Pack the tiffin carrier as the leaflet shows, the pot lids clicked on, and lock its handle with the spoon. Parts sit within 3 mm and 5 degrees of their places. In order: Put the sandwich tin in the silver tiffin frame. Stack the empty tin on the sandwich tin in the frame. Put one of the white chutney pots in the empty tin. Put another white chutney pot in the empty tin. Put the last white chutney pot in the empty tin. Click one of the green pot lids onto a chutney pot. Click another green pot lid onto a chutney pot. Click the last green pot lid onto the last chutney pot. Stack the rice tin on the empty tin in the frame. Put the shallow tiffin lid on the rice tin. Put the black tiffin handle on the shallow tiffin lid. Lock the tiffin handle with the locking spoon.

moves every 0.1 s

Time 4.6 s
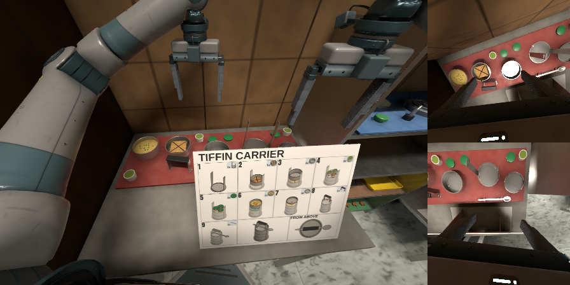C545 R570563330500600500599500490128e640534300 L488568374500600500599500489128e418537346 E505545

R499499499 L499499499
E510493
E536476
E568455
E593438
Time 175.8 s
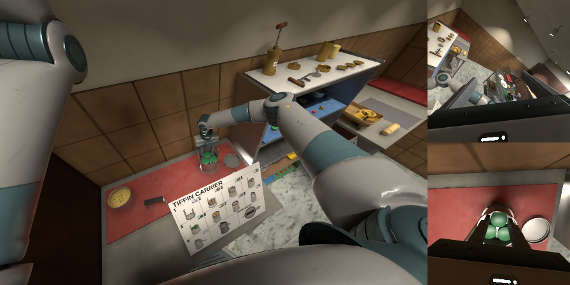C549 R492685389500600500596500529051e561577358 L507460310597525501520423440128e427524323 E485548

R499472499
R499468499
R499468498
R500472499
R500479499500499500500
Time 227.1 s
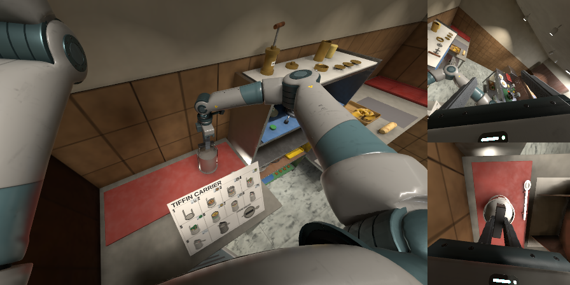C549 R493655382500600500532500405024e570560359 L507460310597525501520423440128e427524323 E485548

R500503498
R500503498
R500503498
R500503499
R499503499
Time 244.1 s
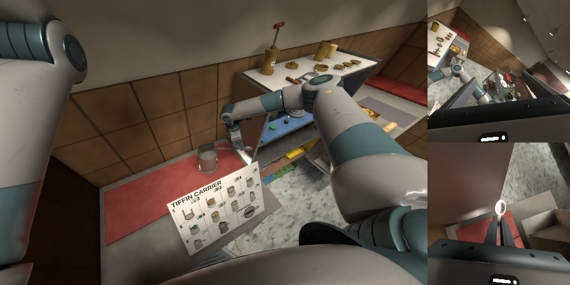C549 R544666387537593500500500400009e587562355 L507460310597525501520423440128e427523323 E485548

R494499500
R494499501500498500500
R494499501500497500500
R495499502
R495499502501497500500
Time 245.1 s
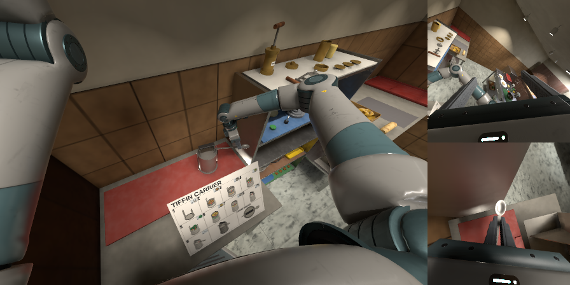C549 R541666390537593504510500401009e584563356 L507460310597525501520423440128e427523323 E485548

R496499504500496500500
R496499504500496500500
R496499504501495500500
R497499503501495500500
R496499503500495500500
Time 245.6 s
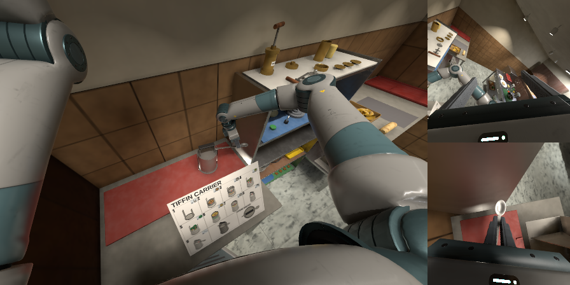C549 R540667392537593506516500401009e583563357 L507460310597525501520423440128e427523323 E485548

R496498503500496500500
R495498503500496500500
R495498503500496500500
R495499503500495500500
R496499502500495500500
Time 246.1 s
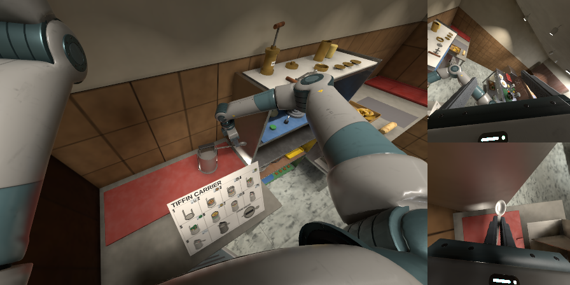C549 R538666394536593508522500402009e581563357 L507460310597525501520423440128e427523323 E485548

R495499502500495500500
R495499501501496500500
R494499501501497500500
R494498501500497500500
R494498500
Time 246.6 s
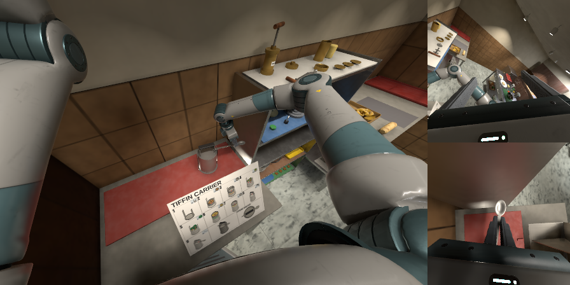C549 R536667396536593510528500404009e580563357 L507460310597525501520423440128e427523323 E485548

R494498500500498500500
R494499499500498500500
R494499499500497500500
R495498499
R496498499
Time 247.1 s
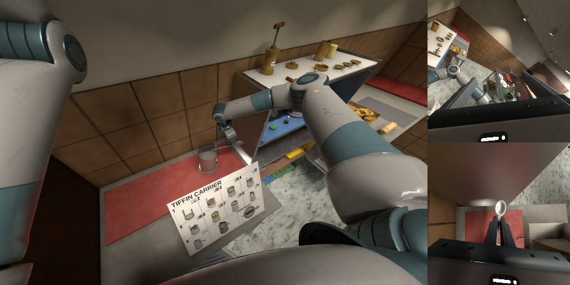C549 R534667396535593511531499405009e578563358 L507460310597525501520423440128e427523323 E485548

R497498499
hold
hold
R499499498
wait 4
R499499498
R497499498
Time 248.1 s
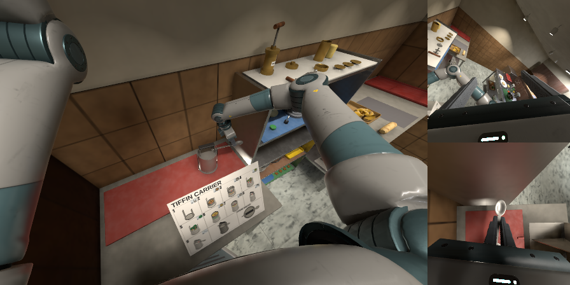C549 R533667396535593511531500405009e578563358 L507460310597525501520423440128e427523323 E485548

R495499497
R494498497
R493498496501499499500
R493498496
R492499496
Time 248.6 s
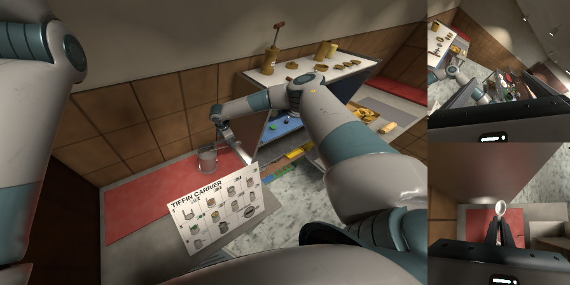C549 R531666395536593512532500405009e576563358 L507460310597525501520423440128e427523323 E485548

R493499496500500500500
R492499496
R492499496
R492498495
R493498495
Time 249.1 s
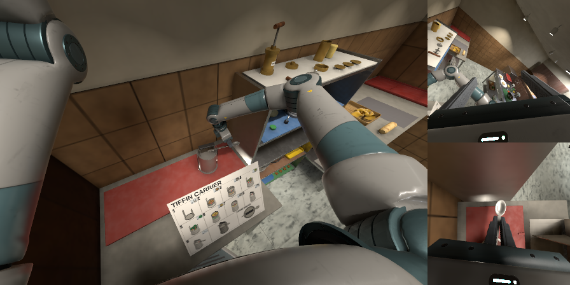C549 R527667394536593512532500405009e574563358 L507460310597525501520423440128e427523323 E485548

R493498496e492500501
R492498497e491500501
R492499497e490501501
R493499497e491501501
R493499496
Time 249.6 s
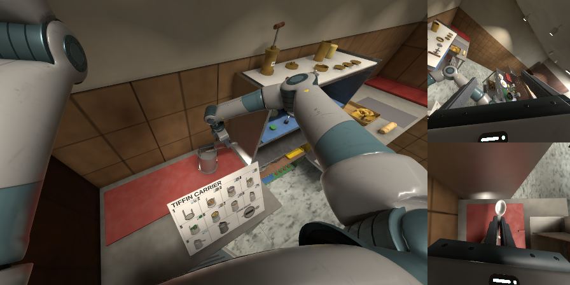C549 R525667393536593512532500405009e571563359 L507460310597525501520423440128e427524324 E485548

R493499496
R492498496
R492498496
R493498496
R493498496
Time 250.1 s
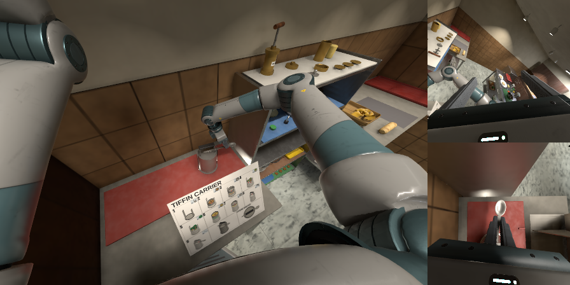C549 R522666392536593512532500405009e569563359 L507460310597525501520423440128e427524323 E485548

R494499496
R493499496
R493499496
R492499496
R492499496
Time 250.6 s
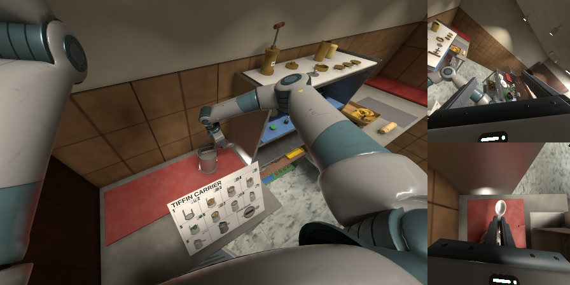C549 R519667391536593512532500405009e566563359 L507460310597525501520423440128e427524323 E485548

R493499496
R493499496
R493499497
R492499497
R493499497
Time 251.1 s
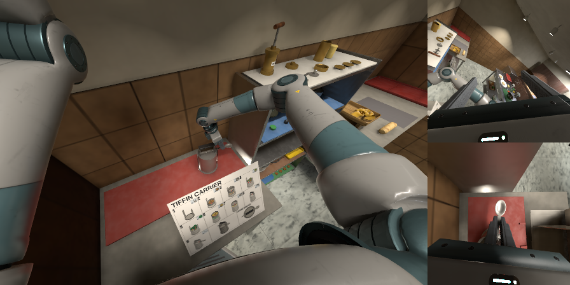C549 R516667390536593512532500405009e564564359 L507460310597525501520423440128e427524323 E485548

R495498497
R497498497
hold
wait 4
R499499498
R498499498
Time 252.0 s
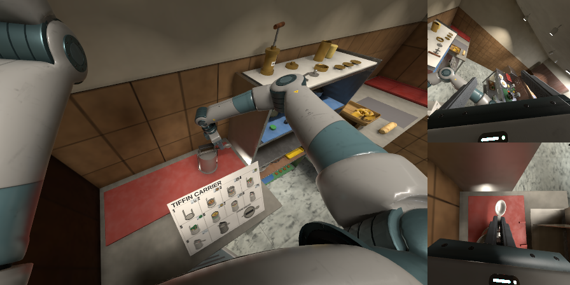C549 R515666389536593512532500405009e563564359 L507460310597525501520423440128e427524323 E485548

R497500498
R497499498
R497499498
R497498498
R497499498
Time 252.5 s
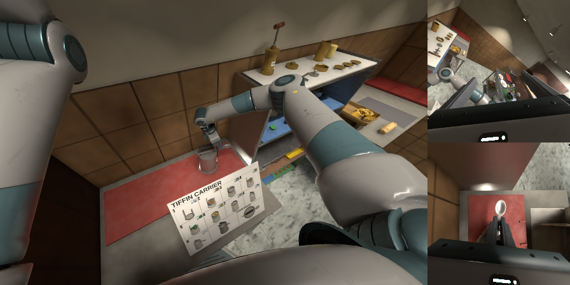C549 R514667389536593512532500405009e562564359 L507460310597525501520423440128e427524323 E485548

R497499498
hold
R498499498
R498498498
hold
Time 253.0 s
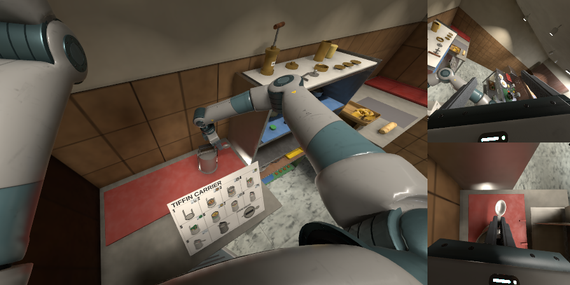C549 R513667389536593512532500405009e561564359 L507460310597525501520423440128e427524323 E485548

hold
R499499498
R499500498
hold
R500501498
hold
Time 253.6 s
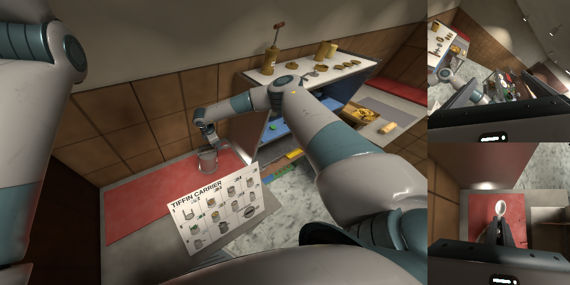C549 R512667389536593512532500405009e561565359 L507460310597525501520423440128e427524323 E485548

hold
R500499499
hold
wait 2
R500499499500500500537
hold
